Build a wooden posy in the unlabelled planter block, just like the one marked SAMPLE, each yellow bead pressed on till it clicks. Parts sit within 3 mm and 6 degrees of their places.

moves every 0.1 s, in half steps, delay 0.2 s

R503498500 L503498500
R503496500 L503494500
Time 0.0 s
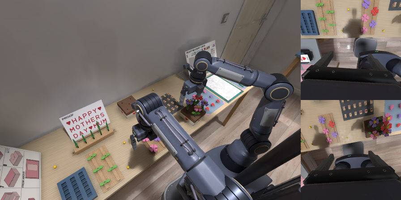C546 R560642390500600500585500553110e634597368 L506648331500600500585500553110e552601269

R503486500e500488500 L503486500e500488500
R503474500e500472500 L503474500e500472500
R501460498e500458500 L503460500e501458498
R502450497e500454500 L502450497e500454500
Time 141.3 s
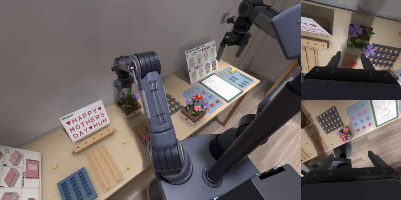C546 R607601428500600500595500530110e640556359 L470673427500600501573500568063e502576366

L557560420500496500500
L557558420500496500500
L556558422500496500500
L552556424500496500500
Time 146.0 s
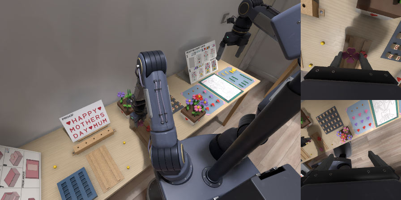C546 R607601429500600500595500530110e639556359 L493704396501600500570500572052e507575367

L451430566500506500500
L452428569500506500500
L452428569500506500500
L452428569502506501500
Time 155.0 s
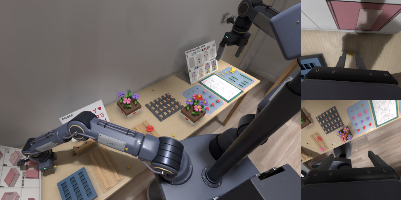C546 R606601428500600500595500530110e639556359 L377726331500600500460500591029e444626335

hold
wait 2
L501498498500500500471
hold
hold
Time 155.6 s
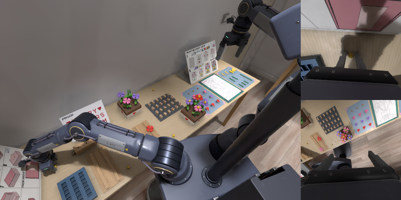C546 R606601428500600500595500530110e639556359 L377728331500600500459500591029e444628335

hold
hold
hold
L503484500500502500500
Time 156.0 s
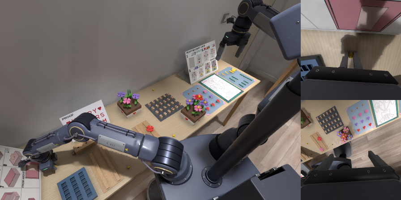C546 R606601428500600500595500530110e639556359 L377728331500600500459500591015e444628335

L504462501500506500500
L515440514500512500500e517446521
L534426531500520500500
L552426553500524500500
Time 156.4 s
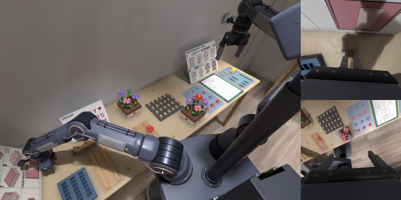C546 R606601428500600500595500530110e639556359 L377726331500600500460500592015e444625335

L565436566500522500500
L573454572500520500500
L578464576500518500500
L581468578498518499500
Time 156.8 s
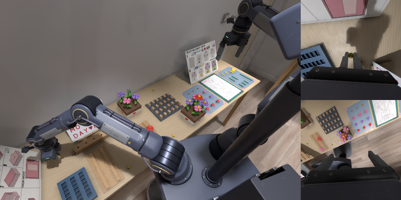C546 R606601428500600500595500530110e639556359 L384713339500600500473500596015e451608342

L580470580498518499500
L578470579500520500500
L580470580501520498500
L578472576501520498500
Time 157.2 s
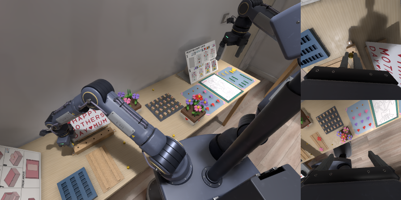C546 R606601428500600500595500530110e639556359 L402705357500600499487500599015e461595350

L578472579500520500500
L578470579500520500500
L578470579500520500500
L577472577501520498500
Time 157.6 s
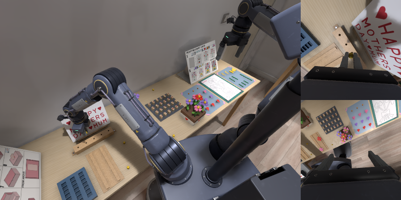C546 R606601428500600500595500530110e639556359 L418699373500600500501500600015e472586355

L577472577500520500500
L578470579500520500500e554484529
L578472579500520500500e554488529
L578472579501520498500
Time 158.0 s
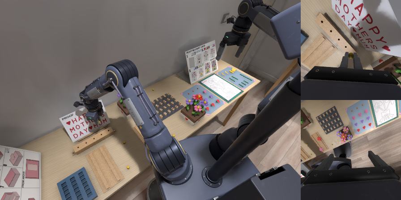C546 R606601428500600500595500530110e639556359 L433694389500600500516500599015e483581360

L580472580500520500500
L578472579500520500500
L577472577500520500500
L575472576501520498500
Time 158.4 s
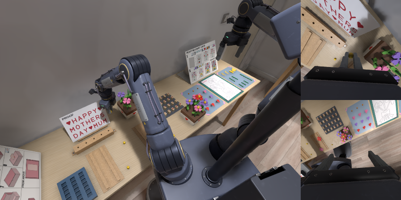C546 R606601429500600500595500530110e639556359 L449688405500600500530500596015e493578365

L578472579501520498500
L577474577500516500500
L580474580500516500500
L574478575500516500500
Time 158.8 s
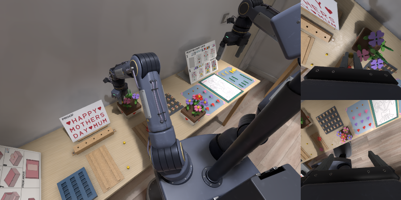C546 R606601429500600500595500530110e640556359 L465683421500600500543500590015e502578369

L567486567500520500500
L550500549500518500500
L526512525501514498500
L506516505501508498500
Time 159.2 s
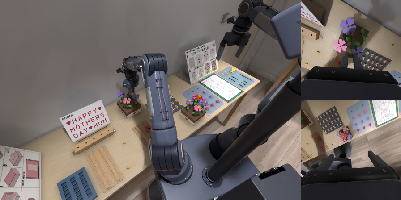C546 R607601429500600500595500530110e640556359 L481678437500600500554501584015e509582375

L498512499
L500506497
hold
hold
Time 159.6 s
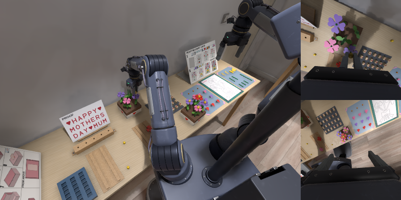C546 R606601429500600500595500531110e640556359 L484681441500600500559500581014e510584377

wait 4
L498500496
hold
hold
hold
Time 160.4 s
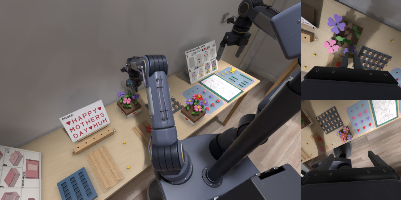C546 R607601429500600500595500530110e640556359 L484682441500600500559500581015e510585377

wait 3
L501500498
L502504497
L505508496
L505510496
L505510496
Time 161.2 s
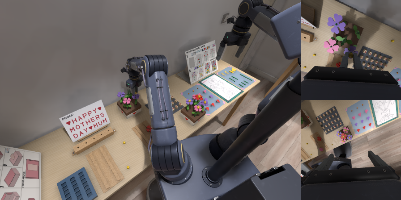C546 R607601429500600500595500530110e640556359 L484682440500600500559500581014e510585377

L502510497
L502510497
L500510497
L500512497
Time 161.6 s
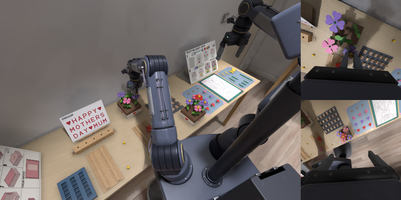C546 R607601429500600500595500530110e640556359 L485684440500600500559500581014e510585378

L500510497
L501510498
L501510498
L500508497
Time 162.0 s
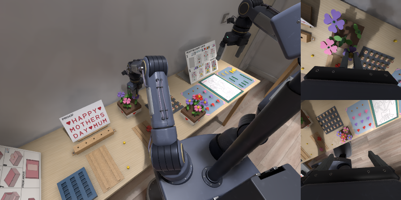C546 R607601429500600500595500530110e640556359 L485687440500600500559500581014e510586379

hold
L500504497
L500500497
L500498497
hold
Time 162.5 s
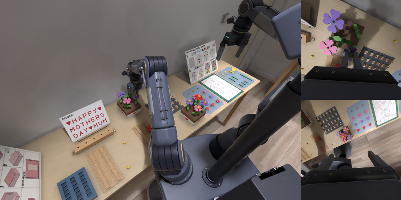C546 R607601428500600500595500530110e640556359 L485688440500600500559500580014e510587379

hold
L500498497502500501515
hold
hold
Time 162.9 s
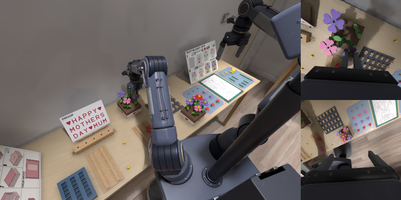C546 R607601429500600500595500530110e640556359 L485688440500600500559500581014e510587379

hold
hold
hold
L501486498
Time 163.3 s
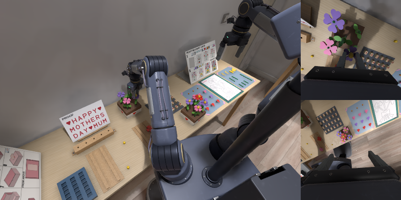C546 R607601429500600500595500530110e640556359 L485688440500600500559500581030e510586379

L504466495
L522462482
L552482456e534462473
L576508438e545460472
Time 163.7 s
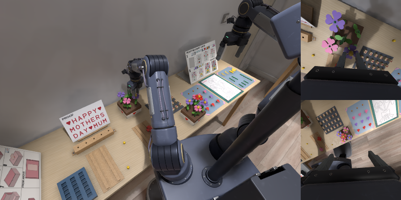C546 R606601429500600500595500530110e640556359 L485685440500600500559500581029e511585378

L584526431e546466473
L584534431
L583538433
L583540433
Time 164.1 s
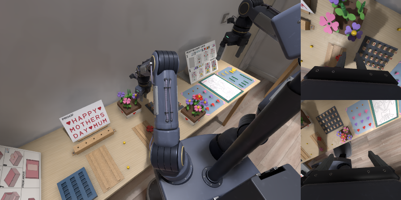C546 R607601428500600500595500530110e640556359 L500686428499600501559500580029e518577371

L582540434
L583540433
L583540433
L581540431
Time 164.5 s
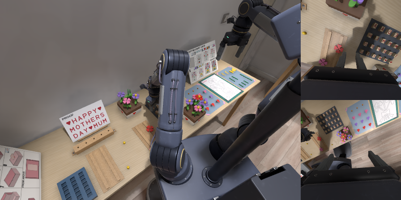C546 R607601429500600500595500530110e639556359 L517694415499600501559500581029e527573368

L580540433
L582540434
L583542433
L577544436
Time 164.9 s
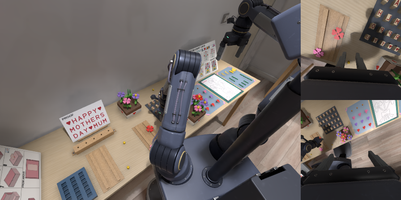C546 R607601429500600500595500530110e639556359 L534703401499600500559500581029e537573367

L568544442
L552542456
L530536475
L511526489
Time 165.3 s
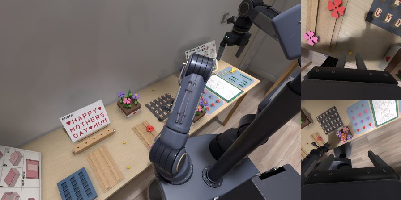C546 R607601429500600500595500530110e639556359 L549712389499600500559500580029e549577367

L501516496
hold
hold
hold
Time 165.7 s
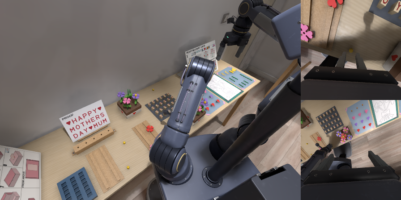C546 R607601429500600500595500530110e639556359 L551717387499600500559500581029e552582370

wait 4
L501514498
L501528498
L500538497
L500538497500498497500
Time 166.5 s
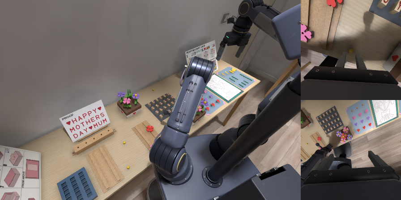C546 R607601429500600500595500530110e639556359 L552719387499600500559500580029e552582371

L500532497
L498526499500500500500
L501514498
L501508498
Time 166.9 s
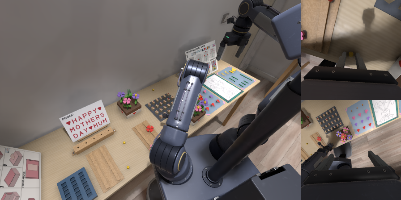C546 R607601429500600500595500530110e639556359 L552726387500600500559500581029e551589377

hold
hold
hold
hold
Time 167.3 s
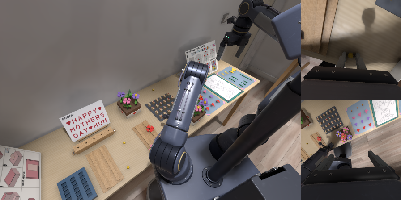C546 R607601429500600500595500530110e639556359 L552728387500600500559500581029e552592378

L498498496500500500470
hold
hold
hold
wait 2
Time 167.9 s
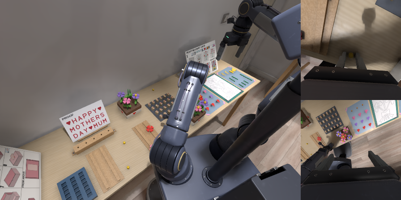C546 R607601429500600500595500530110e639556359 L552728386500600500559500581029e552591378

L500496500
L498476499
L498452499
L500422497
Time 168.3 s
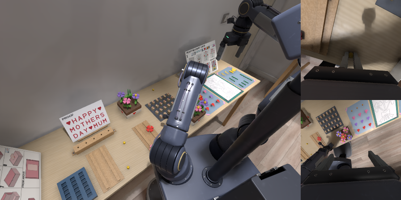C546 R607601429500600500595500530110e639556359 L552728387500600500559500581015e552591378

L501402498
L500388497
L500390497500500500500
L498386499
